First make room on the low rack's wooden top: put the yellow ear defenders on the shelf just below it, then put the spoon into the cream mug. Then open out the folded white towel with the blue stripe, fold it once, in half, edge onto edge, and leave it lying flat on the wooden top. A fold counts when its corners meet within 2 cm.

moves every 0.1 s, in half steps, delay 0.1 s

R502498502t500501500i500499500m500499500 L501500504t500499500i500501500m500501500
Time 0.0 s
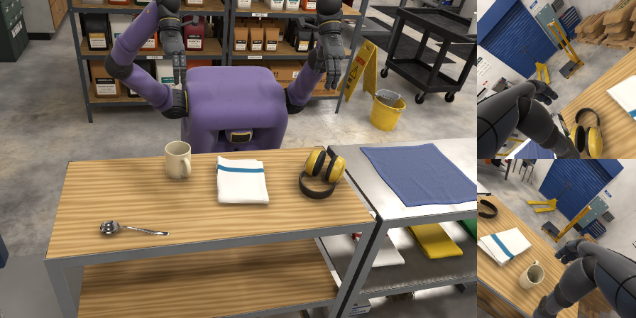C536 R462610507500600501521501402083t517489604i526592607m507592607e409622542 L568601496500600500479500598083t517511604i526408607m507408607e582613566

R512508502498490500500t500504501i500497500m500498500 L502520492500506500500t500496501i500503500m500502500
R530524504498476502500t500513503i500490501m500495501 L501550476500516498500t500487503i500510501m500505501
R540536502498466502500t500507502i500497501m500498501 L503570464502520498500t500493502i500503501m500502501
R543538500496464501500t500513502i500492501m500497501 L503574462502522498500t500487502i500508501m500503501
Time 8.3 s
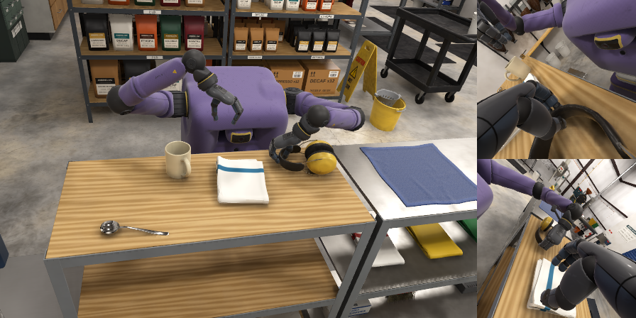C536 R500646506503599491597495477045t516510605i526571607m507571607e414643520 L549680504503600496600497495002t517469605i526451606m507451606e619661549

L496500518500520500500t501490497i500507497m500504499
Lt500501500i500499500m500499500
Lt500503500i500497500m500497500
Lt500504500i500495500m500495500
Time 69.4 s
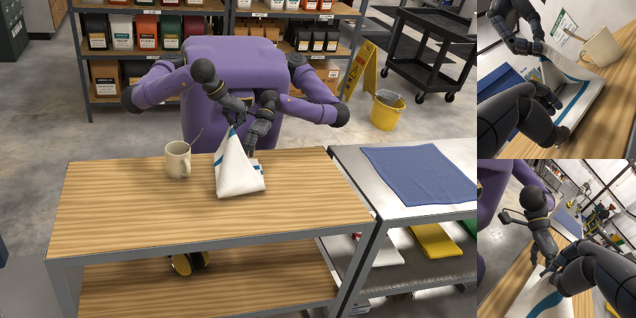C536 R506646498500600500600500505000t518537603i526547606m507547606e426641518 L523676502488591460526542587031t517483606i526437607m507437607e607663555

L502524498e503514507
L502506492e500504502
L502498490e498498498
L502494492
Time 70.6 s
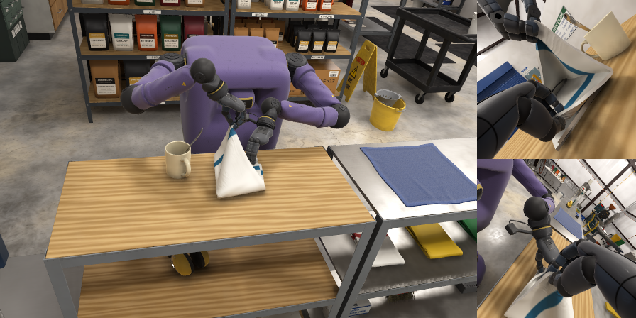C536 R506646498500600500600500505000t518537603i526547606m507547606e426641518 L524678496489591459526542587000t518463602i526450604m507450604e607663555

L502500502t503476486i500520490m500509497
L503500507t504476486m500509497
L503500507t504475485i500520489m500510496
L501500506t504474485i500521488m500510496
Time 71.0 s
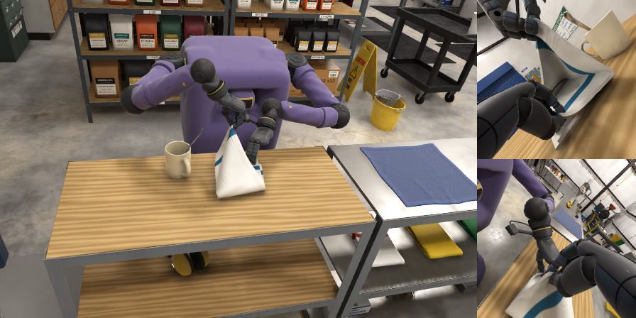C536 R506646498500600500600500505000t518537603i526547606m507547606e426641518 L525678496489591459526542587000t518462602i526451604m507451604e608664556

Lm500511496
Lt504473484
Li500521487m500511495
Lt504472483i500522487
Lm500512495
hold
R499496504500502498500 L504492503500498502500i500522486
R497484504499506496500 L518466510499496504500t504471482i500522486m500512494
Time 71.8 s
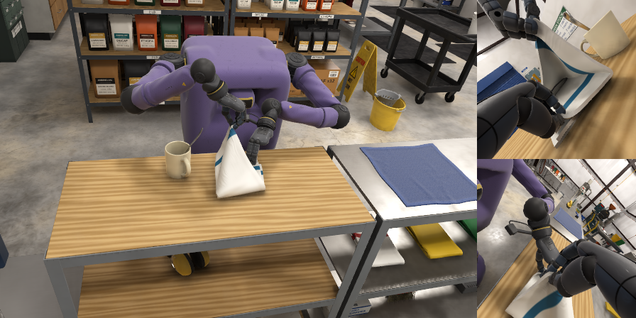C536 R506646498500600500600500505000t518537603i526547606m507547606e426641518 L525678496489591459526542587000t518463603i526452605m507452605e608664556

R495474503496512491500 L535436517499496506500
R495468503494516491500 L543422521499496506500e536458513
R495468503496518491500 L542422523499496506500
R496468501496516489500 L543422521499496506500
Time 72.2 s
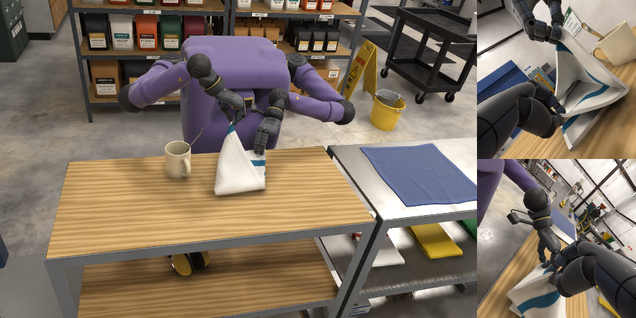C536 R505641498506600497600494496000t518537603i526547606m507547606e423639519 L532665499486590458521544587000t518463603i526452605m507452605e615656559

R494470501496516489500 L543422521499496506500
R494470501496516491500 L543422521497494505500
R493470503494516491500 L543422521497494505500
R495468503494516489500 L543424521499496506500e526462522
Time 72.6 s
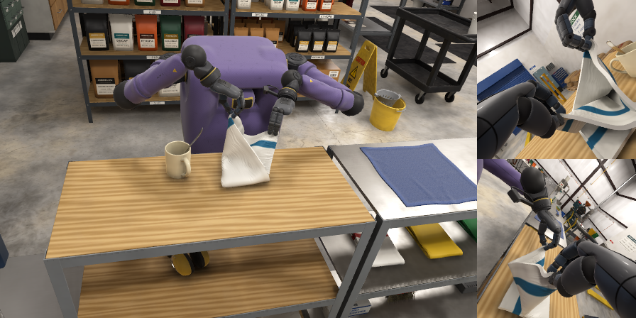C536 R504635497513599492598486483000t518538603i526547606m507547606e419638521 L542648503484588456515547587000t518463603i526452605m507452605e622649563

R497466504496516489500i500477485 L543422521499496506500e526458523
R499460506496518491500 L540420522499494506500
R500454510494518491500 L540422522499494506500
R502446513493520486500e493472507 L540422524496494507500
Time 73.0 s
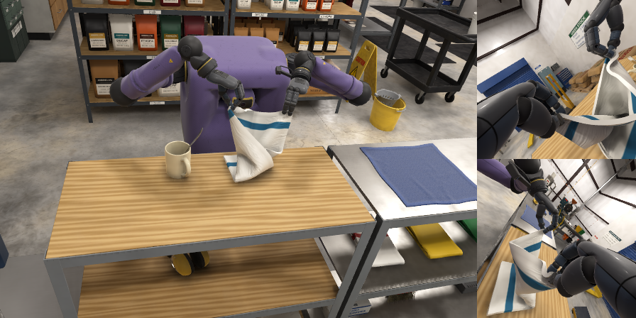C536 R504628498518597487594479473000t518538603i526547606m507547606e417636521 L550634507482587455511548587000t517463603i526452605m507452605e626642567

R505442515493526484500 L540420526496494509500
R506434520491528484500 L538420526498492510500
R510428522491528482500t504529483 L538420526496490509500
R511424525491530482500 L537420528496490511500
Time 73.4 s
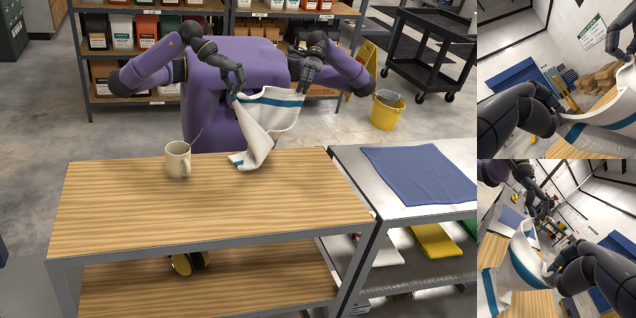C536 R505613501527593476583465456000t517538603i526547606m507547606e417627523 L560614513478585452502550587000t517463603i526452605m507452605e630633572

R513422525491530482500 L537420528496492511500
R515424527491530482500t505529482m500487493 L537422530496492509500e508464520
R517428528491530482500 L537426530498492510500
R520436531491528482500 L538436532498492512500
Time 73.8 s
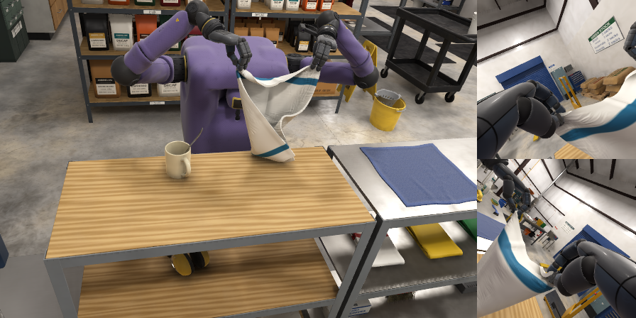C536 R508597505532587463565451441000t517538603i526547606m507547606e422615525 L568597519475581448492552585000t517463603i526453605m507453605e631625577

R524446531491528482500 L540446532496492511500
R528454532493526484500 L542452533496492509500
R532462535493522486500 L542460537496492507500
R537474538492522488500 L543474539498492508500
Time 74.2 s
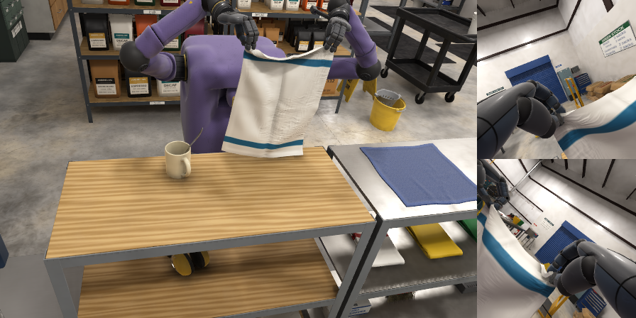C536 R514586512534580451545441433000t517538603i526547606m507547606e430605528 L578586525471578444483553583000t517463603i526453605m507453605e634622582

R539488540494520489500 L539486538498494508500
R525496527497512493500e528478512 L526494525
R506498509498504498500 L506498509
hold
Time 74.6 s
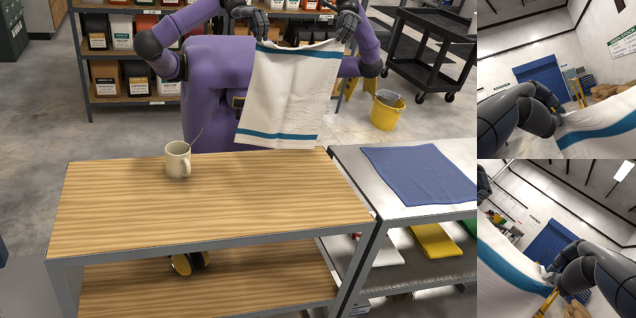C536 R522583518533576444533436431000t517538603i526547606m507547606e437599530 L585584532470576442478553582000t517463603i526453605m507453605e637624586

hold
hold
hold
hold
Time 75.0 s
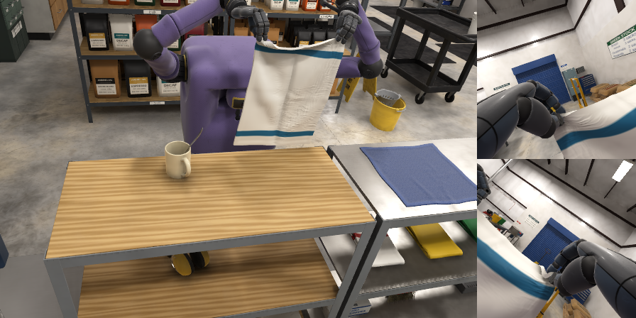C536 R521583518533576444532435431000t517538603i526547606m507547606e437599530 L585584531470576443478553582000t517463603i526453605m507453605e637623586

L495498503
hold
hold
hold
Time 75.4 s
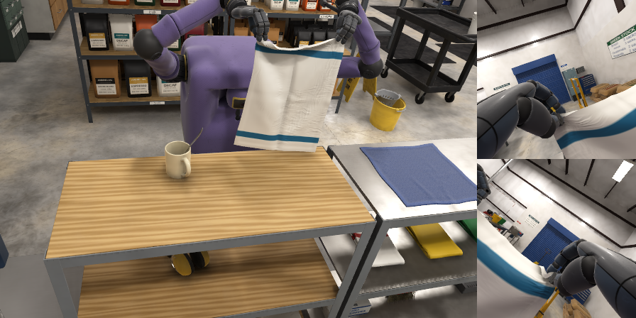C536 R521583517533576444533435431000t517538603i526547606m507547606e437599530 L584584532470576443478553582000t517463603i526453605m507453605e637623586

hold
hold
hold
hold
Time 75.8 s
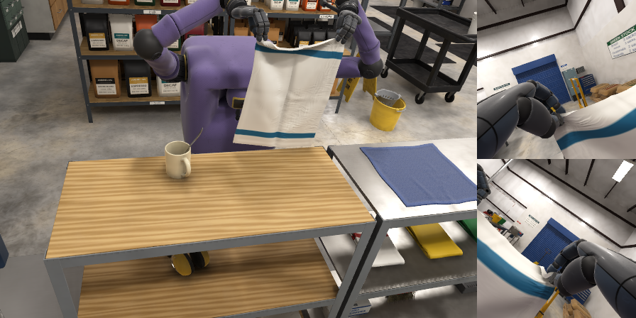C536 R521583517533576444533435431000t517538603i526547606m507547606e437599530 L584584532470576443478553582000t517463603i526453605m507453605e637623586

hold
hold
hold
hold
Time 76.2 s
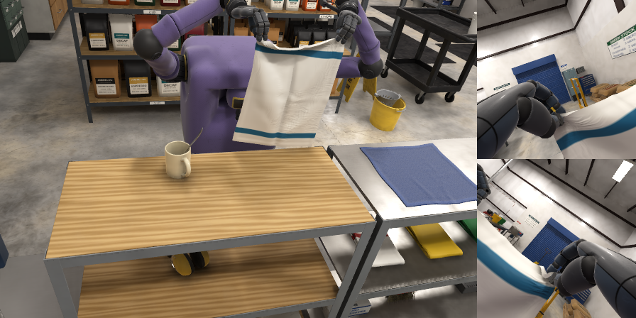C536 R521583517533576444533435431000t517538603i526547606m507547606e437599530 L584584532470576443478553582000t517463603i526453605m507453605e637623586

hold
hold
hold
hold
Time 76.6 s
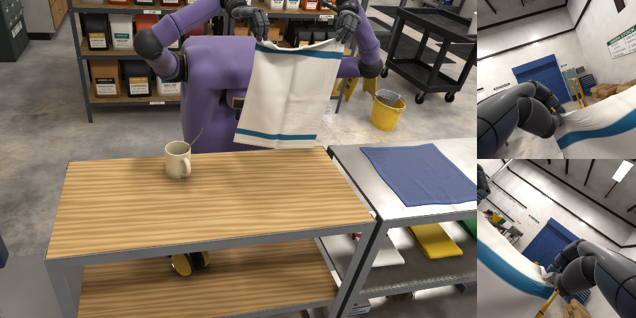C536 R521583517533576444533435431000t517538603i526547606m507547606e437599530 L584584532470576443478553582000t517463603i526453605m507453605e637623586

hold
hold
hold
hold
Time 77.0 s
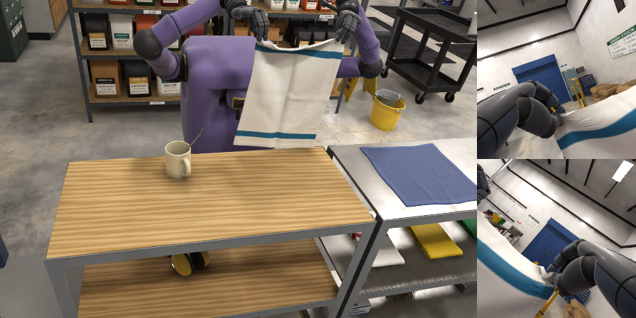C536 R521583517533576444533435431000t517538603i526547606m507547606e437599530 L584584532470576443478553582000t517463603i526453605m507453605e637623586

hold
hold
hold
hold
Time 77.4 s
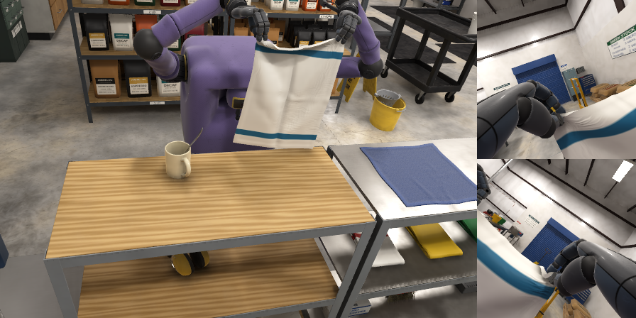C536 R521583517533576444533435431000t517538603i526547606m507547606e437599530 L584584532470576443478553582000t517463603i526453605m507453605e637623586

hold
hold
hold
hold
